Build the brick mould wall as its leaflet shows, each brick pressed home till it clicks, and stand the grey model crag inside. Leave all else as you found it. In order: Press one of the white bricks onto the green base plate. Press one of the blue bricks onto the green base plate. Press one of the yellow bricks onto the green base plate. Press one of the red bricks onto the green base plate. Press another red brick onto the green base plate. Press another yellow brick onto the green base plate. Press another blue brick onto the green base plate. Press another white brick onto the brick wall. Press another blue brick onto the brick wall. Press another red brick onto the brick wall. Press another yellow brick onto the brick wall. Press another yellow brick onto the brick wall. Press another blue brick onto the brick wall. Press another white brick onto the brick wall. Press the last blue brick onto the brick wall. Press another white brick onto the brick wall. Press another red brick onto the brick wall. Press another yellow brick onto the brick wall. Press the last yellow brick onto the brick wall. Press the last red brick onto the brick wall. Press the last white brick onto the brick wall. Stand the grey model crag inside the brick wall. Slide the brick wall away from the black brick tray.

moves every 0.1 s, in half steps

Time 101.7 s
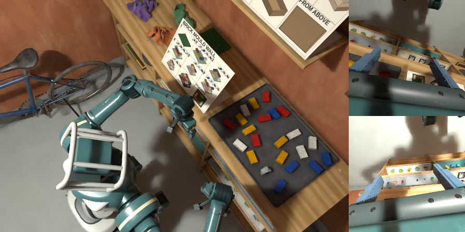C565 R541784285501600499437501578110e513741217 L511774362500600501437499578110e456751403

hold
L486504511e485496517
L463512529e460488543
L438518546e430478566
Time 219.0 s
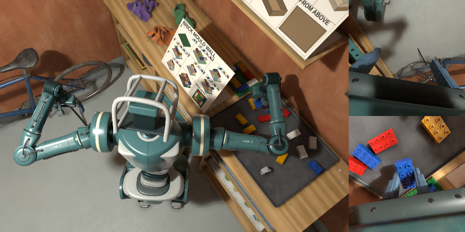C565 R611810414500600500400500498030e611771343 L374803399500600500400500505110e347773333

R450494596500468500500
R448494594502468500500
R447494592502468500500
R445494593502470500500
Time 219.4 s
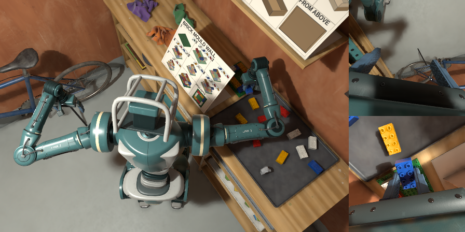C565 R599808437500600500404500471030e611776366 L374803399500600500400500505110e347773333

R443492591500470500500
R442492587500468500500
R450502574502474500500
R465516550502484500500
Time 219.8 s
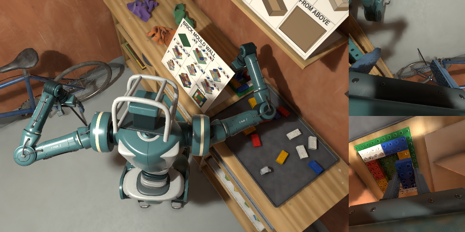C565 R588807453500600499412499453030e605778387 L374803399500600500400500505110e347773333

R481520526502492500500
R490514512
R497506505
hold
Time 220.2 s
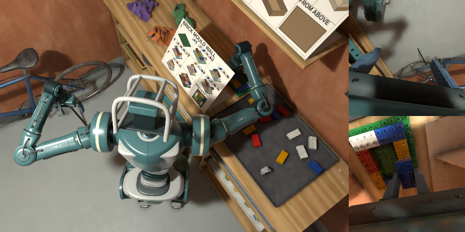C565 R584810459500600500414500448030e603779390 L374803399500600500400500505110e347773333

hold
R500500500
hold
R500506500500498500500
R502518500
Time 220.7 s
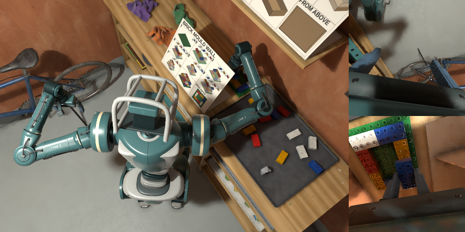C565 R585811459500600500415500448030e603780390 L374803399500600500400500505110e347773333

R502528498
R502530498
R500524500
R500518500
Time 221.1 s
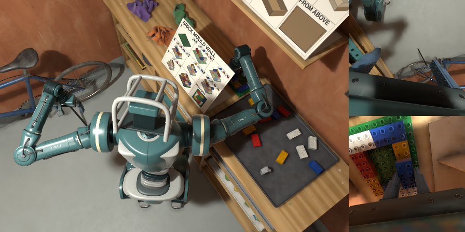C565 R585817459500600500415500448030e604781388 L374803399500600500400500505110e347773333

R498512502
R500510500
R500506500
R500504500
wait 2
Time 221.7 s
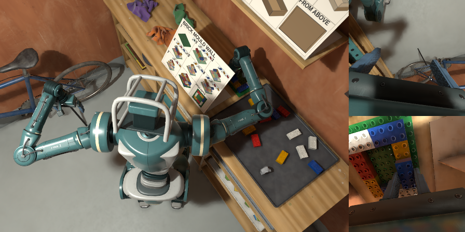C565 R585818459500600500415500448030e604782388 L374803399500600500400500505110e347773333

R500514500
R500522500
R500530500
R500536500
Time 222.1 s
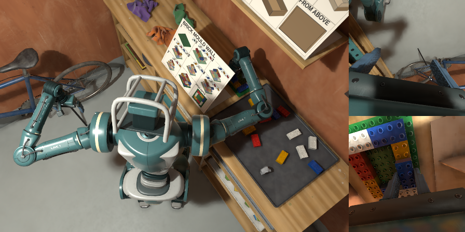C565 R585819459500600501415501448031e604782388 L373803398500600500400500505110e347773333

R500532500
R500528500
R500516500
R500504500
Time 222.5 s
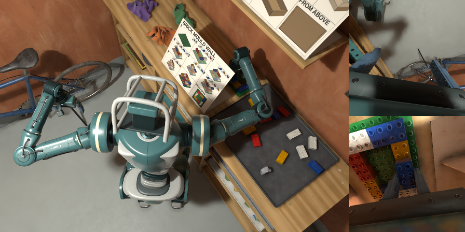C565 R585820459500600501415501448030e604782388 L373803398500600500400500505110e347773333

R500500500
Re500492502
hold
hold
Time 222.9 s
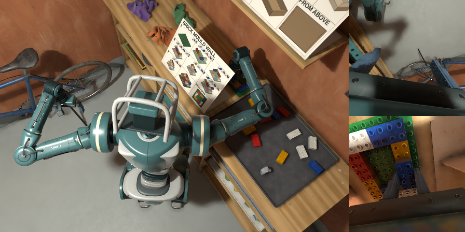C565 R585820459500600501415501448030e604782388 L374803399500600500400500505110e347773333

hold
R500500498498500500515
hold
hold
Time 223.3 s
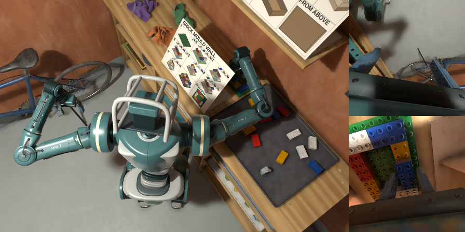C565 R585820459500600500415500448045e604781388 L374802399500600500400500505110e347773333

hold
R500496500
R504470497
R509446492
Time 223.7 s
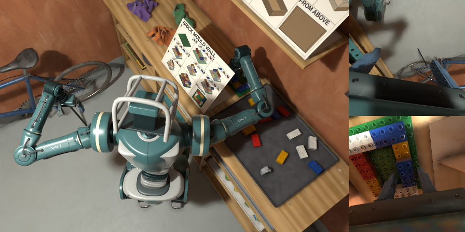C565 R585816458500600500415500448045e604781388 L374802399500600500400500505110e347773333

R528452468500504500500
R549474441500510500500
R559492419500514500500
R555498407500514500500
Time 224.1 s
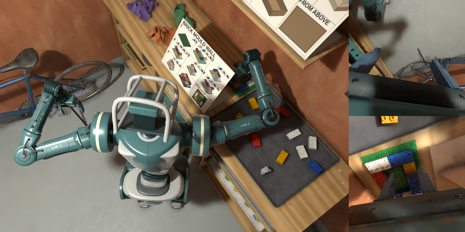C565 R595811445500600500411500454045e609778377 L374803399500600500400500505110e347773333

R547500399500514500500
R540500396498514500500
R532500396498514500500
R527500392498514500500
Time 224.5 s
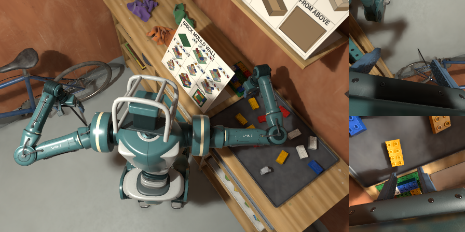C565 R603811423500600500407500463045e612774353 L374803399500600500400500505110e347773333

R520500390500514500500
R516500391500512502500e474480385
R513500391498512502500
R509500392498514500500
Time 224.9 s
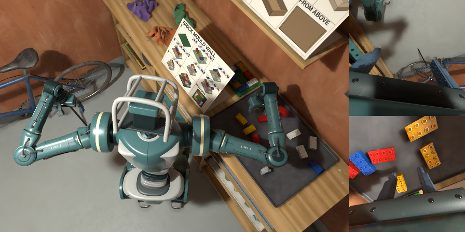C565 R607811400500600500404500472045e607768328 L374802399500600500400500505110e347773333

R506500389500514500500
R502498389500514500500
R500500390498514500500e429498402
R500502398498512500500e427506413
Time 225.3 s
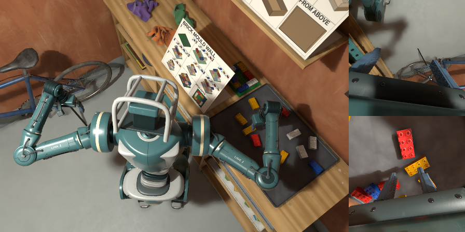C565 R607811376500600500402500483045e593766305 L374803399500600500400500505110e347773333

R500512418500508500500e438512437
R498520441500506500500
R498516470
R500506490
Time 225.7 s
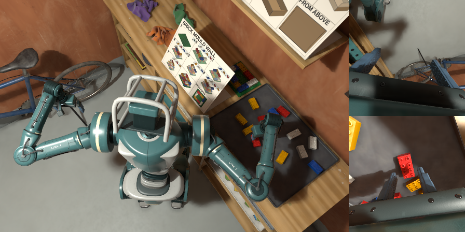C565 R607814365500600501401500486045e582768294 L374803399500600500400500505110e347773333

hold
hold
R500516500
R500532502
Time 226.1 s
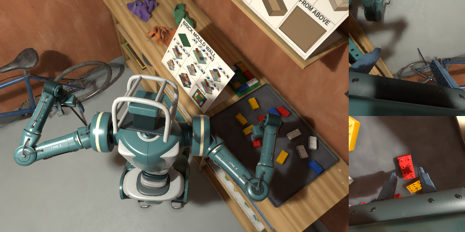C565 R607816365500600500401500486045e582768294 L374803399500600500400500505110e347773333

R500542500
R500544500
R500534500
R498522500
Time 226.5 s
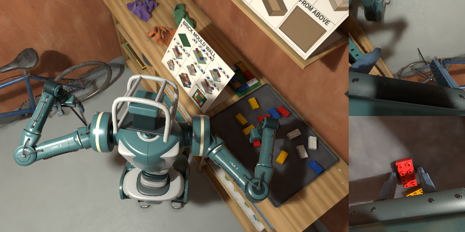C565 R607824366500600500401500486045e582769294 L374803399500600500400500505110e347773333

hold
R500502500
hold
R500500500500500500477
R500500500
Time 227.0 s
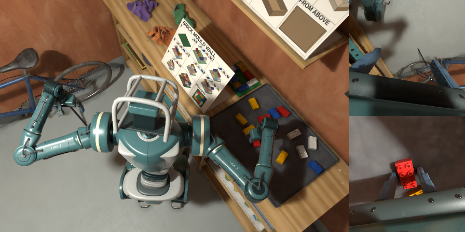C565 R607825366500600500401500486040e582770294 L374803399500600500400500505110e347773333

hold
hold
hold
hold
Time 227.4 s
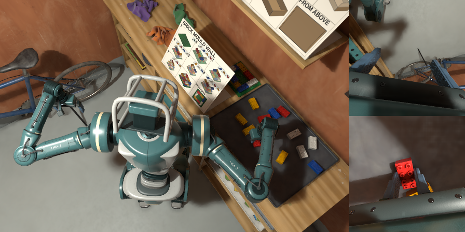C565 R607825366500600500401500486030e582769294 L374803399500600500400500505110e347773333

R500482502e502506502
R501450504
R503438526500496500500
R509452564498490500500
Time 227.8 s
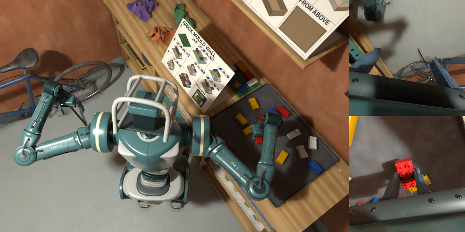C565 R607815369500600500401500484030e584769296 L373803398500600500400500505110e347773333

R513472593498486502500
R511486604500486502500e578502594
R509492606502486500500
R506492609502484498500
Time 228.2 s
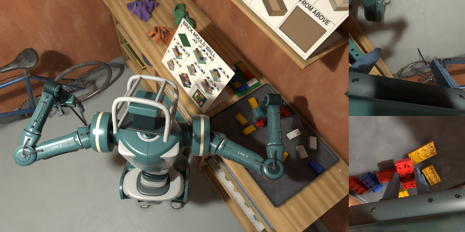C565 R609812389499600500403499475030e600768315 L374802399500600500400500505110e347773333

R502492608500484498500
R496492609500484500500
R491492608502486500500
R485492605502486500500
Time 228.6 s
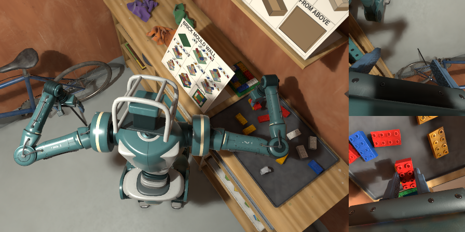C565 R608810415499600500407499463030e610770338 L374803399500600500400500505110e347773333

R476490605502484500500
R466490603500484500500
R456490597500486498500
R447488590502486498500
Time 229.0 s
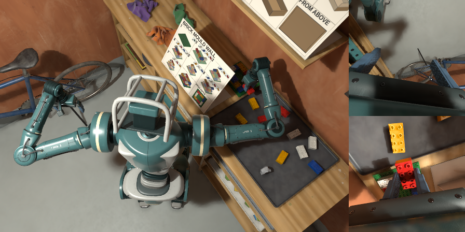C565 R600808436500600499412499453030e611776363 L374803399500600500400500505110e347773333

R450498574502488500500
R465514548502492500500
R479520525500496500500e498498519
R490514510e497498507
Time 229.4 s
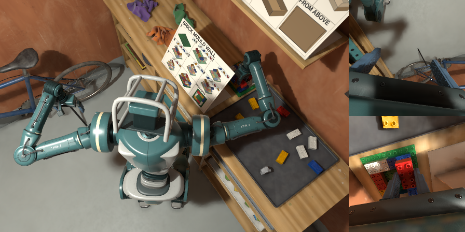C565 R593810445500600499414500448030e609778375 L374803399500600500400500505110e347773333

R496504503
hold
hold
R502510500
R504522497500498500500
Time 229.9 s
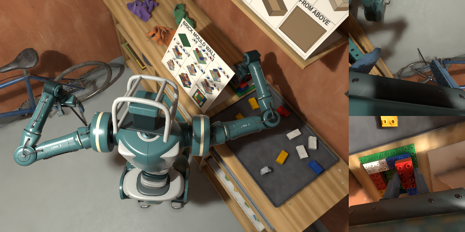C565 R593811445500600500414500448030e609778375 L374803399500600500400500505110e347773333

R502528498
R502528498
R500522500
R500516500
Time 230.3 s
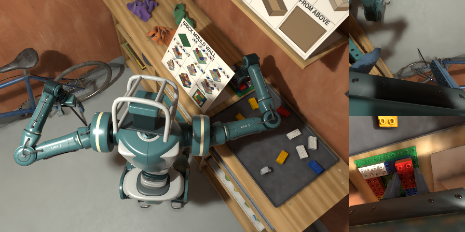C565 R593817445500600499415500448030e609779373 L374803399500600500400500505110e347773333

R498510502
R500508500
R500506500
hold
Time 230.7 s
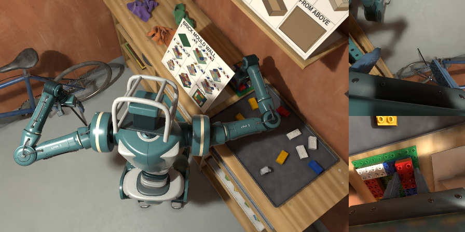C565 R593818445500600500415500448030e610779373 L374803399500600500400500505110e347773333

hold
R500512500
R500522500
R500530500
R500534500
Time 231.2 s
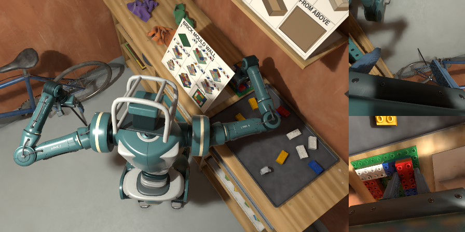C565 R593819445500600501415500448031e610779373 L373803398500600500400500505110e347773333

R500530498
R500528498
R500514498
R500502500
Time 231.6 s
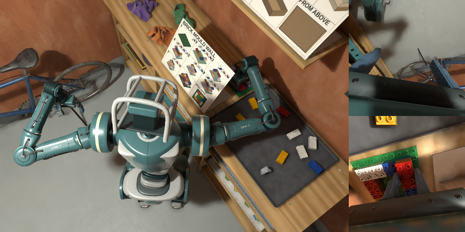C565 R593820445500600501415501448030e610779373 L373803398500600500400500505110e347773333

R500500500
hold
hold
R500500498498500500515
hold
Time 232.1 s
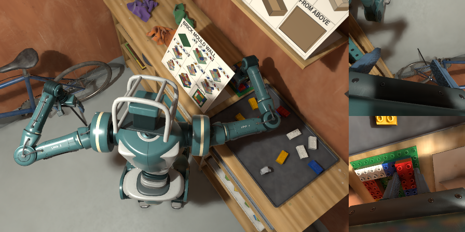C565 R593820445500600500415500448034e610779373 L374802399500600500400500505110e347773333

hold
hold
R500494500
R502470500
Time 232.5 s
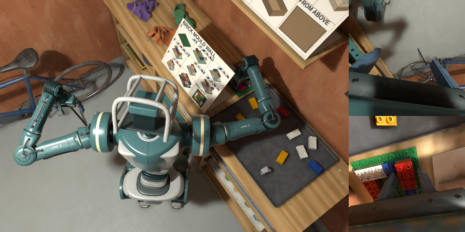C565 R593819445500600499415500448045e610779373 L374802399500600500400500505110e347773333

R509448492500502500500
R529456470500514500500
R548476445500528500500
R555492421500534500500
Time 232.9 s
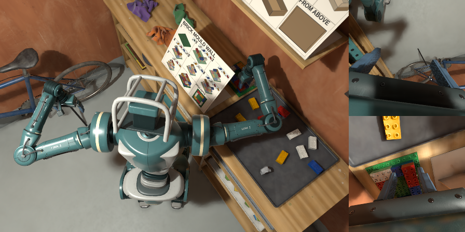C565 R599811439500600500410500457045e611777368 L374803399500600500400500505110e347773333

R555498407500534500500
R551500400500536500500
R548500396500536500500
R544500395498536500500e483476395
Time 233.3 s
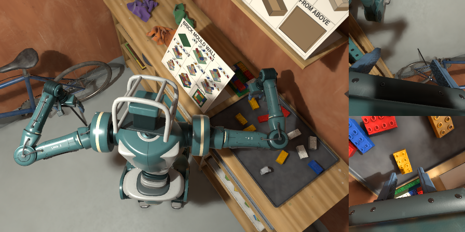C565 R609811421500600500402500478045e611771344 L374803399500600500400500505110e347773333

R540500398498536500500e476482403
R540500398500534500500e467484400
R540498394500536500500e462486406
R538498394500536500500
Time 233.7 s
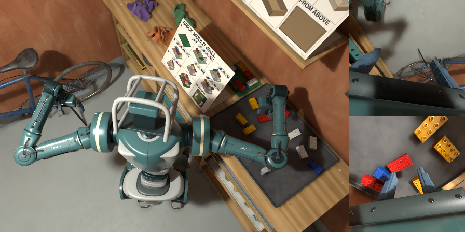C565 R619811396500600500400500508045e604767323 L374802399500600500400500505110e347773333

R538500396500534500500
R536500397498534500500
R536500395498536500500
R536500395500536500500
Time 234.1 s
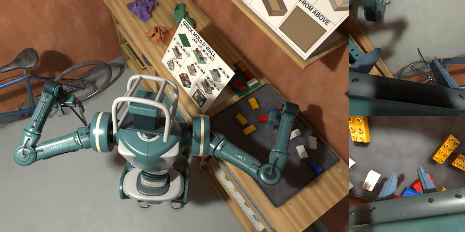C565 R626811374500600500406500533045e594765306 L374803399500600500400500505110e347773333

R535500393500536500500e450502447
R536500395500534500500e454506454
R533504401498532500500e460504463
R526512419498524498500
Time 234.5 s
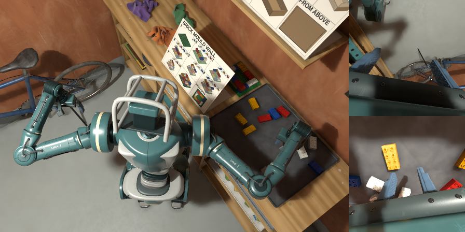C565 R634811352499600500417499556045e584766296 L374802399500600500400500505110e347773333

R517520443498514498500
R509514472500506500500
R504504489500502500500
hold
